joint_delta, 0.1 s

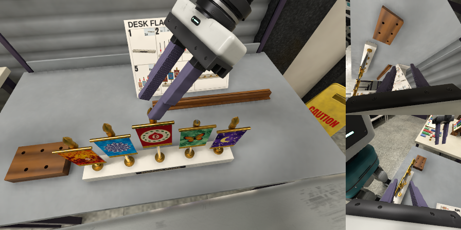R joints 111 44 -95 117 -48 59 -41, 337 -6 314, -18 62 -77, 96 28 0, 41. L joints 84 93 -78 97 123 -68 -51, 462 411 263, 42 -53 -74, 78 62 0, 51. Torso joints 351. Base. Head -10 55. Camera 141 -13 549, 56 -10 -82, -17 -99 0

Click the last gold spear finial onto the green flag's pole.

R527493532475533541513500 B500500500
